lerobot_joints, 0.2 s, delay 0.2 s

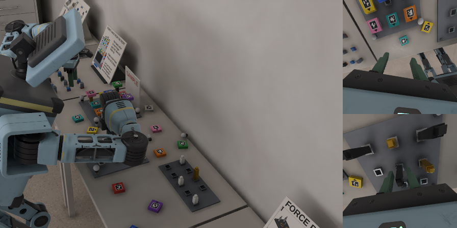R joints 106 19 -86 109 81 -94 89, 418 -28 65, 0 0 -100, -1 -100 0, 34. L joints 144 71 -99 132 -72 96 31, 361 304 208, 0 0 -100, -50 -86 0, 58. Torso joints 403. Base. Camera -59 -1319 1114, 43 72 -55, 88 -48 6
{"right_j1.pos": 106.4, "right_j2.pos": 19.3, "right_j3.pos": -85.9, "right_j4.pos": 108.9, "right_j5.pos": 80.7, "right_j6.pos": -93.8, "right_j7.pos": 89.5, "right_grip.pos": 31, "left_j1.pos": 144.2, "left_j2.pos": 71.0, "left_j3.pos": -99.5, "left_j4.pos": 131.6, "left_j5.pos": -72.5, "left_j6.pos": 96.1, "left_j7.pos": 30.7, "left_grip.pos": 53, "t1.pos": 403.4, "forward.pos": 0.0, "left.pos": 0.0, "turn_left.pos": 0.0}

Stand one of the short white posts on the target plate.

{"right_j1.pos": 110.7, "right_j2.pos": 19.5, "right_j3.pos": -81.1, "right_j4.pos": 109.3, "right_j5.pos": 86.6, "right_j6.pos": -98.3, "right_j7.pos": 89.6, "right_grip.pos": 31, "left_j1.pos": 144.2, "left_j2.pos": 70.9, "left_j3.pos": -99.5, "left_j4.pos": 131.6, "left_j5.pos": -72.5, "left_j6.pos": 96.1, "left_j7.pos": 30.7, "left_grip.pos": 53, "t1.pos": 403.4, "forward.pos": 0.0, "left.pos": 0.0, "turn_left.pos": 0.0}
